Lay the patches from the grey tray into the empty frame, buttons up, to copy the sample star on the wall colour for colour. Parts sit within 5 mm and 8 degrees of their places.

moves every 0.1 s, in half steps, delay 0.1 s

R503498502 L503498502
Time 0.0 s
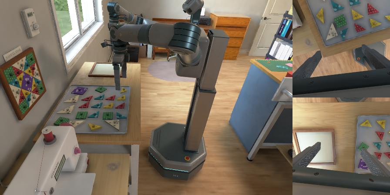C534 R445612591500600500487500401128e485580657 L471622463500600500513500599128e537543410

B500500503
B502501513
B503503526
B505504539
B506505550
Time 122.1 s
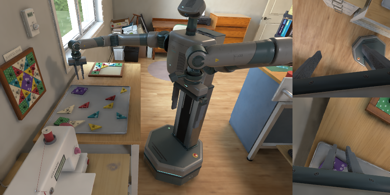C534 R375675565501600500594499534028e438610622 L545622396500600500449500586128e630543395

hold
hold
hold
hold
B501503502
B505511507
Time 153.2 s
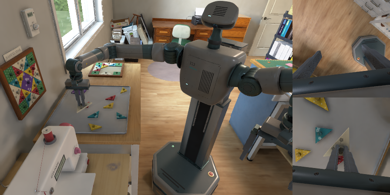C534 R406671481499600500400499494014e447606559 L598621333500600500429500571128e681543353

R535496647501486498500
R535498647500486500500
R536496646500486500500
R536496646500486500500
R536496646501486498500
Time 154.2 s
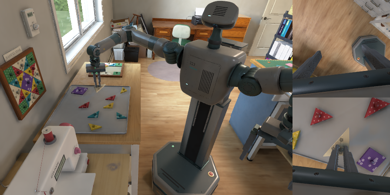C534 R419671539500600501404500474014e479586601 L598621333500600500429500571128e680543353

R532498644500486500500e586458555
R532500644500486500500e586462550
R532498644500486500500e585466545
R532500644500486500500e580468537
R533498646503486499500e577472534
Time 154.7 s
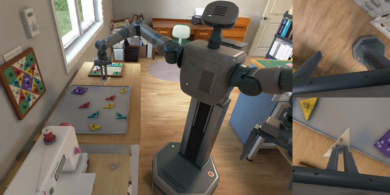C534 R425671568500600500407500464014e496579612 L598621333500600500429500571128e680543353

R534496645503486499500e575476530
R534496645502486501500e570484527
R532496644500486500500e564492524
R534496645500484500500
R534498645500484500500
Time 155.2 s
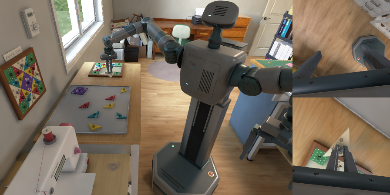C534 R431671597500600500411500455014e510576617 L598621333500600500429500571128e680543353

R533500646502486501500
R532504644502486501500
R531510638503486499500e528520511
R528514623502488501500
R525518603502490501500
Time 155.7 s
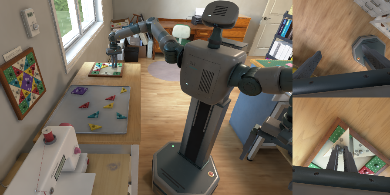C534 R437672626500600500416500446014e517578620 L598622333500600500429500571128e680543353

R522518583502492501500
R517516560
R511510538
R507506520501498498500
hold
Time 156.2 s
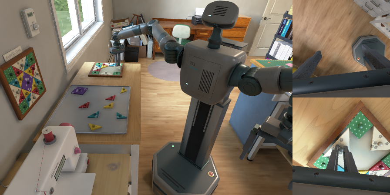C534 R440675640499600500418500442014e519581621 L598621333500600500429500571128e680543353

hold
hold
hold
R503508502
R503520502
R503530502
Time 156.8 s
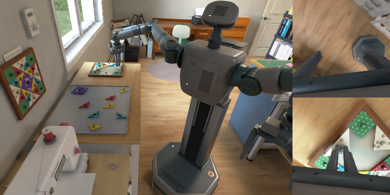C534 R440676641500600500419500442014e518582621 L598621333500600500429500571128e680543353

R502530501
R504524500
R507516499
R507510499
R506506501499500502514
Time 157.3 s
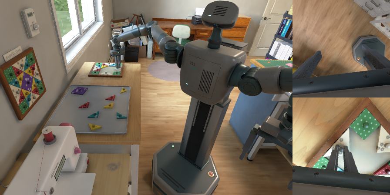C534 R441682641500600500419500442014e517583621 L598621333500600500429500571128e680543353

hold
hold
hold
hold
R501490498
R501480498
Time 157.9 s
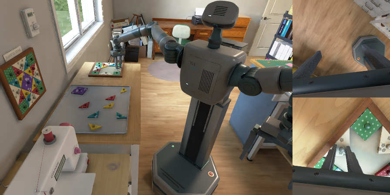C534 R441683641500600500419500442028e518584621 L598621333500600500429500571128e680543353

R502464497
R504454493e511482501
R505450478e520478502
R510454457
R512462429500502500500
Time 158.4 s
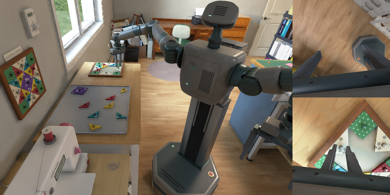C534 R441675639500600500419500442028e521580621 L598621333500600500429500571128e680543353

R515472403
R518482382500504500500
R519490367e513474498
R519494358500504500500
R520498356498504499500
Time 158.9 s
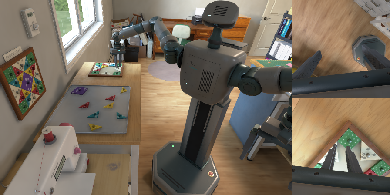C534 R444671618499600501418500443028e524573621 L598622333500600500429500571128e680543353

R521498354
R521500354498504499500e479488493
R522500352e470496492
R522500352497504501500
R521498354497504501500
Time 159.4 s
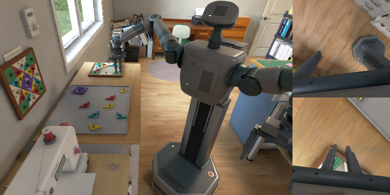C534 R448671589500600501416500446028e519570619 L598622333500600500429500571128e680543353

R523498355
R523498355498504499500
R523500355e425524479
R522500352498504499500e415534476
R522498352e407540469
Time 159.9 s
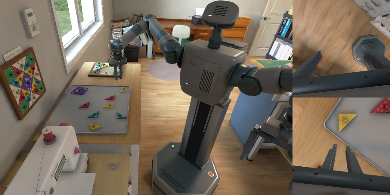C534 R452671559499600501415500448028e506573615 L598622333500600500429500571128e680543353

R521498354498504499500e395546458
R523498355498504499500e390552451
R521500354
R520500353499504502500
R520500353
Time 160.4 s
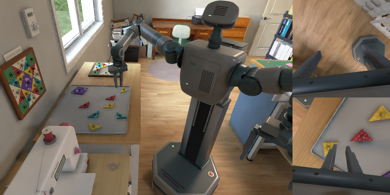C534 R456671530500600501413500450028e483583605 L598622333500600500429500571128e680543353

R521500354500504500500
R524500353498504499500
R524500353
R523504355497504501500
R522508357
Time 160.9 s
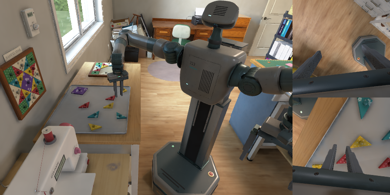C534 R461672500500600501412500452028e459599582 L598622333500600500429500571128e680543353

R521516363500504500500
R520522374e431560357
R517528395500502500500
R513528418
R510524441497502501500
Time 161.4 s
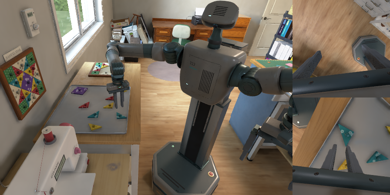C534 R464676475500600501411500454028e446611556 L598622333500600500429500571128e681543353

R507518463
R504510480
hold
R501500498
hold
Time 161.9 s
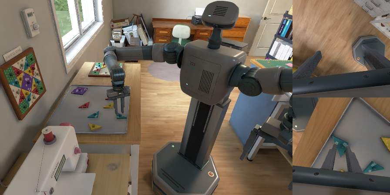C534 R465679468500600500411500455028e445613550 L599622333500600500429500571128e681543353

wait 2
R500510500
R500520500
R500526500
R501524503
R501518503
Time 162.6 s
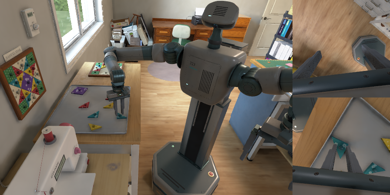C534 R465682468500600500411500455028e445615550 L598622333500600500429500571128e681543353

hold
hold
hold
R502500501500500500479
hold
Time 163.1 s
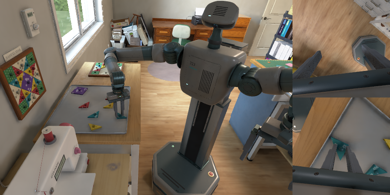C534 R465684468500600500411500455028e445615550 L598622333500600500429500571128e681543353

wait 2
R502498501
R502490501
R502478501
R500460504
R497448510500502500500
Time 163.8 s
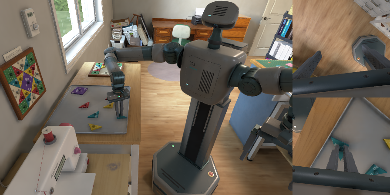C534 R465682468500600500411500455014e445614550 L598622333500600500429500571128e681543353

R492444523500508500500
R487448541500514500500
R475458566500522500500
R467468589500528500500
R459482612500534500500
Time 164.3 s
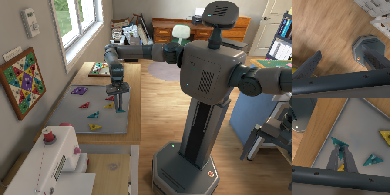C534 R462672475500600500407500462014e448608560 L598622333500600500429500571128e681543353

R454492628502540501500
R449496637502542501500
R448498640502544501500
R448498640500544500500
R448496640500546500500
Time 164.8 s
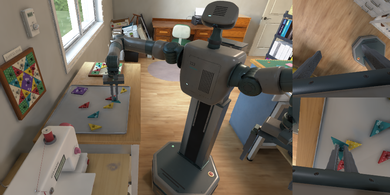C534 R452671500500600501401500489014e463596586 L598622333500600500429500571128e681543353

R447496642500544500500e591440592
R447496642502544501500
R448496640502544501500
R446496639502544501500
R446498639502544501500
